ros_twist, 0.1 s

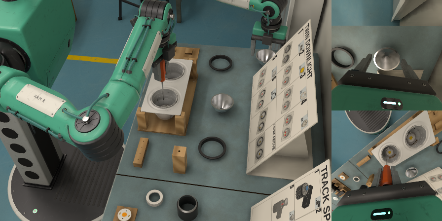R 494 -65 1014, 0 -1 -100, 41 91 0, 25. L 807 251 852, 0 0 -100, 98 -17 0, 87. Base. Camera 738 -957 1868, -18 65 -74, 98 19 -6

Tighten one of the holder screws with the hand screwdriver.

right_twist: {linear: {x: -0.007, y: 0.018, z: -0.088}, angular: {x: 0.00, y: 0.00, z: 0.00}}
right_gripper: {position: 0.000}
left_twist: {linear: {x: 0.000, y: 0.000, z: 0.000}, angular: {x: 0.00, y: 0.00, z: 0.00}}
left_gripper: {position: 0.087}
cmd_vel: {linear: {x: 0.000, y: 0.000}, angular: {z: 0.00}}
